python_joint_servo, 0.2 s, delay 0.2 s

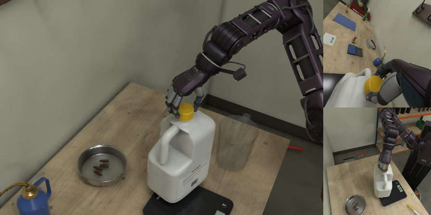R joints 4 125 14 116 112 -55 27, 421 -284 312, 0 0 -100, 99 13 0, 39, tips 13 13 105, 18 64 105, 3 66 106, -11 60 102, -23 61 92. Torso joints 685. Camera 730 388 934, -26 -72 -64, -95 30 6
arm.servo_j([0.066, 2.174, 0.242, 2.033, 1.962, -0.961, 0.470])
arm.gripper.move(0.039)
arm.move_thumb(0.013, 0.013, 0.105)
arm.move_index(0.018, 0.064, 0.105)
arm.move_middle(0.003, 0.066, 0.106)
arm.move_ring(-0.011, 0.060, 0.102)
arm.move_little(-0.023, 0.061, 0.092)
torso.move(0.685)

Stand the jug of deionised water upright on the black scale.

arm.servo_j([-0.033, 2.176, 0.381, 2.054, 2.064, -0.925, 0.319])
arm.gripper.move(0.024)
arm.move_thumb(0.014, 0.046, 0.094)
arm.move_index(0.017, 0.047, 0.101)
arm.move_middle(0.003, 0.054, 0.102)
arm.move_ring(-0.010, 0.056, 0.101)
torso.move(0.686)
